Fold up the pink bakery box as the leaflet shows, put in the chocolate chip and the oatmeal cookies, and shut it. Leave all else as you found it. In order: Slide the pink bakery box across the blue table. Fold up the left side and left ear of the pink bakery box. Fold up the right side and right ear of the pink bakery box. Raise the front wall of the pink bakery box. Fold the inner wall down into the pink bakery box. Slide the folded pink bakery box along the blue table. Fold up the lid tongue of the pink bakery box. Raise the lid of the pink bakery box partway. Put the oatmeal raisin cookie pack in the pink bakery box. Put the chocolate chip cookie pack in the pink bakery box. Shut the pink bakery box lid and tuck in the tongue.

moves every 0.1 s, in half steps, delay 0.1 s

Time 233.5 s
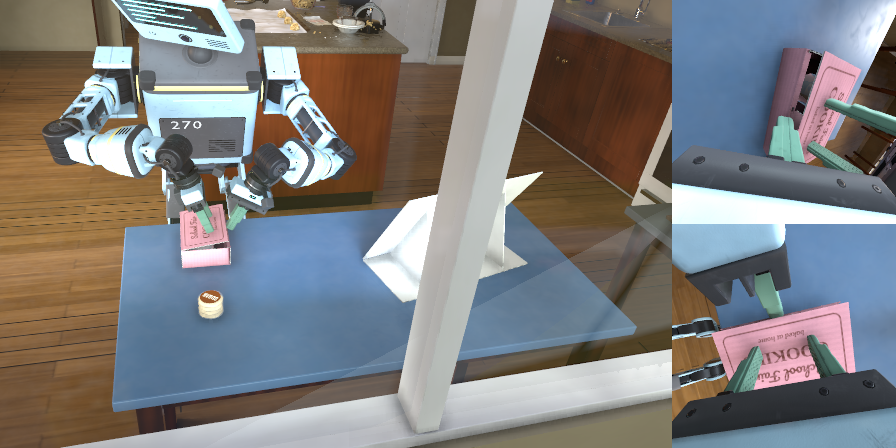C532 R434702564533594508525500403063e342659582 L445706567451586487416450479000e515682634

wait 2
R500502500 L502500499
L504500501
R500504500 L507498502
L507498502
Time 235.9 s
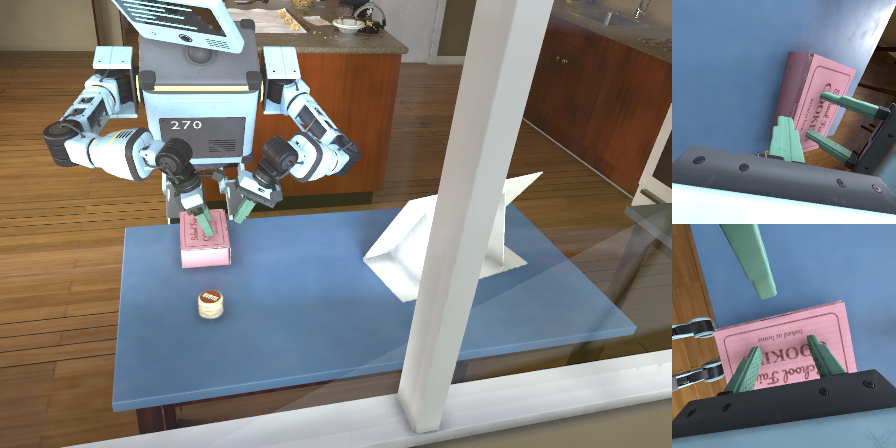C532 R434705563533594508525500403064e342661582 L451702569451586487416450478000e518680635

R498472501500500500505
R495454497
R491446496500500500516e497470497
R484442496e489462497
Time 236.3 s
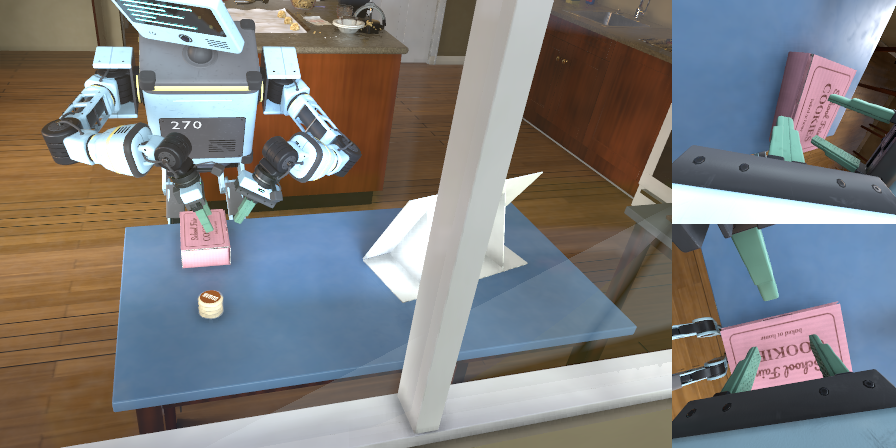C532 R433700563533594508525500403069e342658582 L451702569451586487416450478000e518680635

R476442496500500500512 Le504494499
R471446499
R467448500500500500510
R463452499
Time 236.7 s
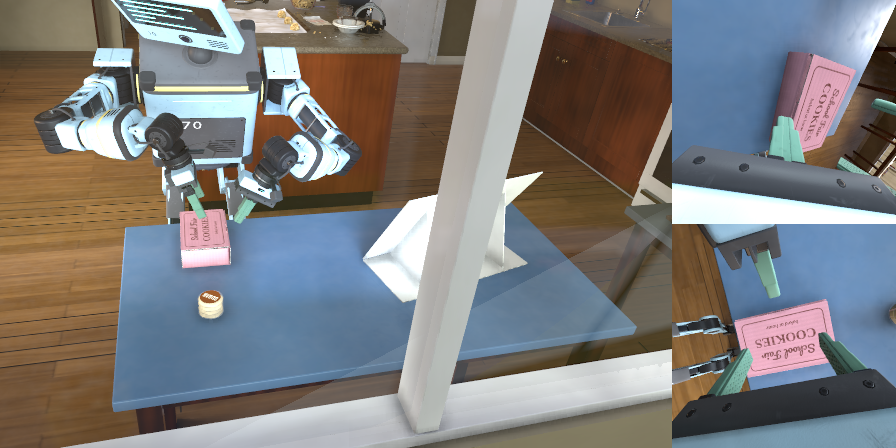C532 R429687563533594508524500403093e338651582 L451701569451586487416450479000e518680635

R460454496500500500507
R460462496
R464468497
R479482497
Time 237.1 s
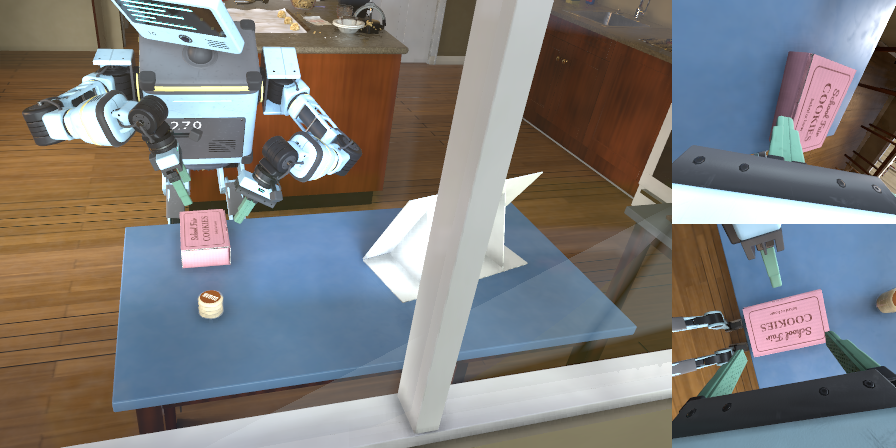C532 R420678562534594508524500403110e332647582 L451702569451586487416450479000e518680635

hold
hold
R500500500
L501498502500500500509
